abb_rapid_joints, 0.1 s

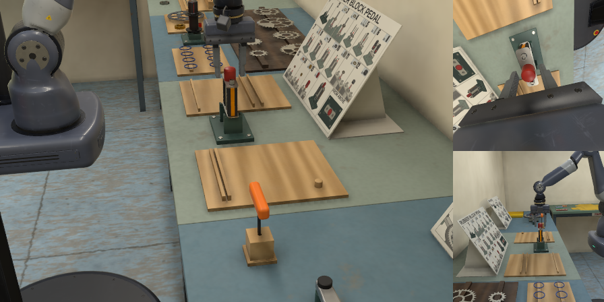R joints -2 29 92 0 59 92, 482 17 1005, 0 0 -100, -100 -1 0, 45. Torso joints 540. Base. Camera 295 -1205 1456, 13 87 -47, 99 -15 -2
MoveAbsJ [-2.2,28.8,92.4,0.0,58.7,91.8], vmax, fine, tool0;
g_MoveTo 45.4;
Set_torso [539.6];
Set_base [0.0,0.0,0.0];

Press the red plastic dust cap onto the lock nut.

MoveAbsJ [-2.2,27.9,91.7,0.0,60.4,91.8], vmax, fine, tool0;
g_MoveTo 50.3;
Set_base [0.1,0.0,0.0];
